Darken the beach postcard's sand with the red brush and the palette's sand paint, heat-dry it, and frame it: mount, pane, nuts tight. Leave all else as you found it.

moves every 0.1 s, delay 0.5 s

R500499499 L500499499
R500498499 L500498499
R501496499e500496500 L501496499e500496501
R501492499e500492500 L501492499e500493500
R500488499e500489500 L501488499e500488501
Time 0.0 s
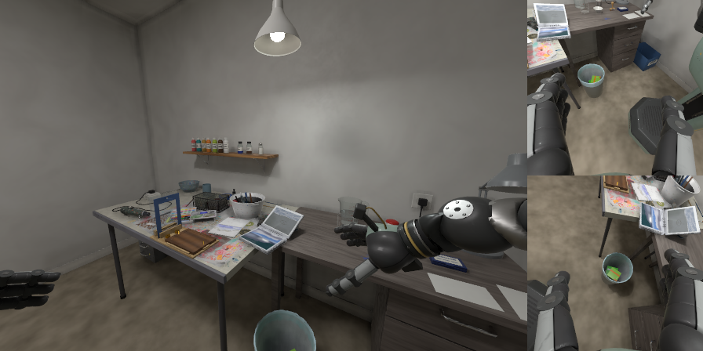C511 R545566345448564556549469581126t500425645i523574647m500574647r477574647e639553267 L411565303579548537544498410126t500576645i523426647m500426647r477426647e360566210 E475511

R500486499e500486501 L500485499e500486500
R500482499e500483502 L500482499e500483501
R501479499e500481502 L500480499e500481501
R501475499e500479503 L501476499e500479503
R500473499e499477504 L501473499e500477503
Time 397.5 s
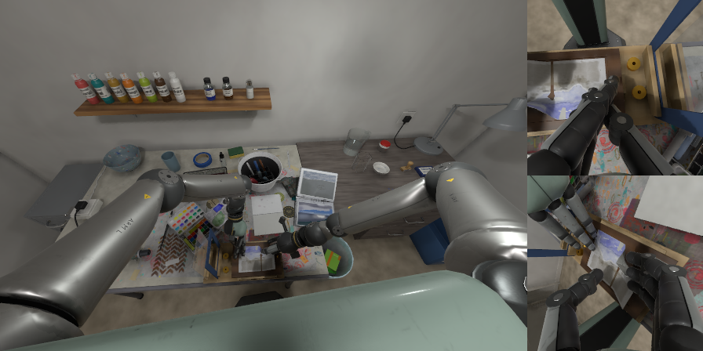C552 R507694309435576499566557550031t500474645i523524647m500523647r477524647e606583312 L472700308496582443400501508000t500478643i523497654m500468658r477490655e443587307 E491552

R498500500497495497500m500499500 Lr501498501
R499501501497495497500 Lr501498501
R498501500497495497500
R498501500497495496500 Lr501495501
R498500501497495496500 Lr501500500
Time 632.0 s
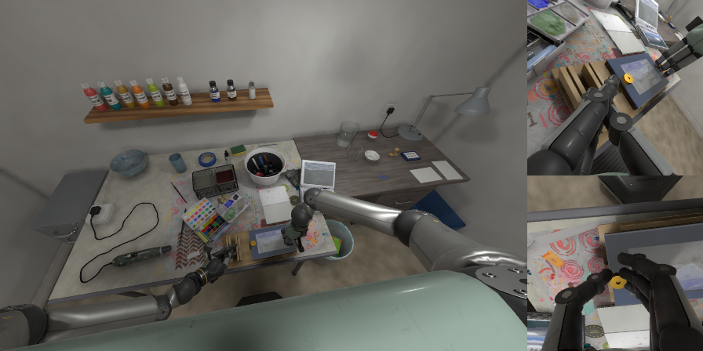C551 R536712326499600500401499485008t500487644i523513646m500513646r477519647e599612296 L469706308558547566581458459000t500477642i523497654m500466658r477488656e384613244 E491552

Rt500489500i500511500m500515500r500508499 Lr502506498
R500499499m500509500r500509499 Lr502506499
R500499499r500506500 Lr502504499
Rt500497500m500500501 Lr502505499
R500500502m500498500 Lr502504499
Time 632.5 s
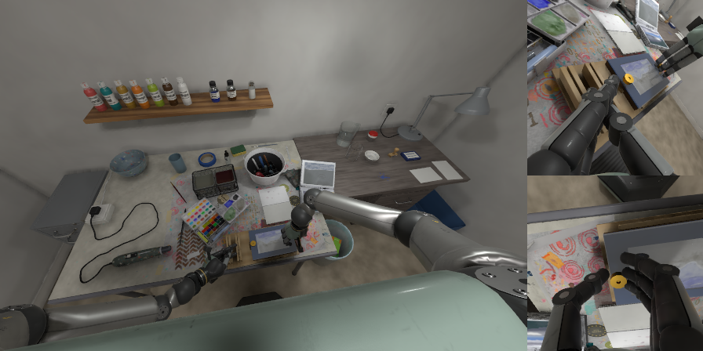C552 R536712326500600500401500486023t500480645i523519646m500521646r477520647e599612296 L469706308558547566581458459000t500477642i523497654m500466658r477491655e384613244 E491552

R499500504r500499500 Lr502504499
R498500507m500498500 Lr502504499
R498499508 Lr502504499
R499499506 Lr502504499
R500500503 Lr502504499
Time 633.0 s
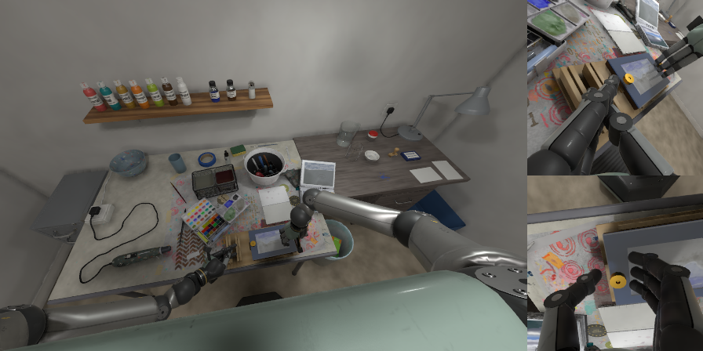C552 R536712326500600500401500486039t500472645i523527646m500529647r477528646e598612296 L469706308558547566581458459000t500477642i523497654m500466658r477491655e384613244 E491552

R500500501 Lr502504499
Lr502504499
R501500500 Lr502504499
Lr502504499
Lr502504499
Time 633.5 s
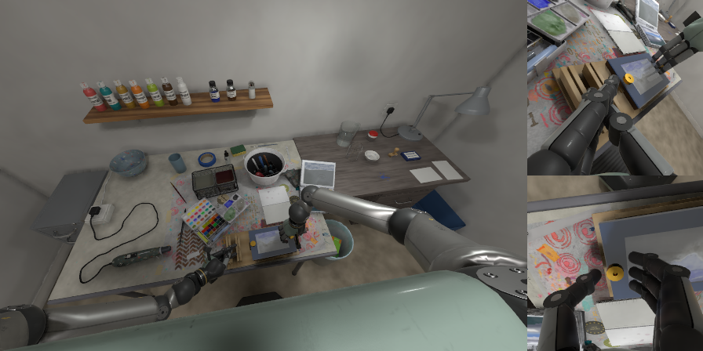C552 R534712330500600500401500486038t500471645i523527646m500527647r477527646e596612297 L469706308558547566581458459000t500477642i523497654m500466658r477491655e384613244 E491552

Lr502504499
Lr502504499
R502500499 Lr502504499
Lr502504499
Rm500501500 Lr502504499
Lr502504499
Lr502504499
R501500500500488500500 Lr502504499
R501500500500468500500 Lr502504499
R501500499500454500500 Lr502504499
R501500499500450500500 Lr502504499
R501500499500449500500 Lr502504499
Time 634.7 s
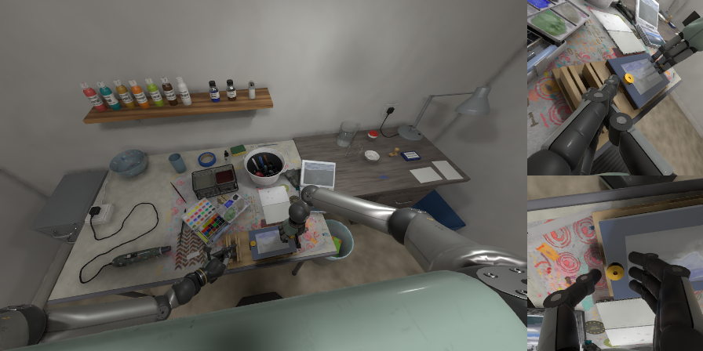C552 R534712330500600500401500486038t500471645i523527646m500527647r477527646e596612297 L469706308558547566581458459000t500477642i523497654m500466658r477491655e384613244 E491552

R501500499500448500500 Lr502504499
R501500499500448500500 Lr502504499
R501500500500449500500 Lr502504499
R501500499500449500500 Lr502504499
R500500499500449500500 Lr502504499
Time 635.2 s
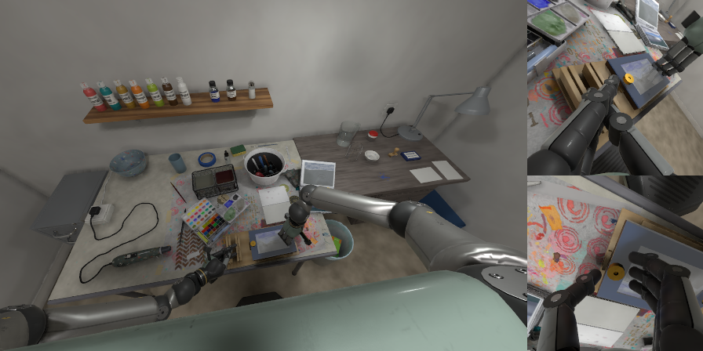C552 R534712330500600500432500426038t500471645i523527646m500527646r477527646e596607302 L469706308558547566581458459000t500477642i523497654m500466658r477491655e384613244 E491552

R501500499500449501500 Lr502504499
R501500500500449501500e496487513 Lr503504499
R501500500501450500500 Lr503504499
R501500499501450500500m500500501 Lr503504499
R501500499500460500500 Lr503504499
